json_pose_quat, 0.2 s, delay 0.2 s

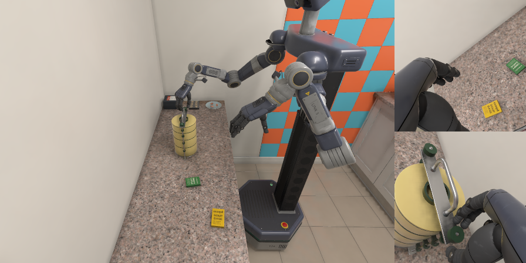R 602 -84 259, 0 0 -100, 68 73 0, 34, tips 15 22 124, 23 71 126, 7 72 126, -10 40 64, -21 40 57. L 321 400 434, 0 0 -100, -100 0 0, 96, tips 15 12 123, 21 -106 124, 4 -106 125, -13 -107 122, -28 -104 102. Base. Camera 474 1012 872, 4 -81 -58, -100 -3 -3
{"right": {"position": [0.602, -0.084, 0.259], "rotation": [0.001, -0.368, -0.930, 0.001], "gripper": 0.034, "thumb": [0.015, 0.022, 0.124], "index": [0.023, 0.071, 0.126], "middle": [0.007, 0.072, 0.126], "ring": [-0.010, 0.040, 0.064], "little": [-0.021, 0.040, 0.057]}, "left": {"position": [0.321, 0.400, 0.434], "rotation": [0.002, 0.707, -0.707, 0.000], "gripper": 0.096, "thumb": [0.015, 0.012, 0.123], "index": [0.021, -0.106, 0.124], "middle": [0.004, -0.106, 0.125], "ring": [-0.013, -0.107, 0.122], "little": [-0.028, -0.104, 0.102]}, "base": [0.000, 0.000, 0.000]}

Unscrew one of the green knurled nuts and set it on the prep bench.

{"right": {"position": [0.603, -0.083, 0.256], "rotation": [0.000, -0.561, -0.828, 0.001], "index": [0.023, 0.072, 0.126], "ring": [-0.010, 0.040, 0.066], "little": [-0.021, 0.040, 0.059]}, "left": {"position": [0.321, 0.401, 0.435]}}
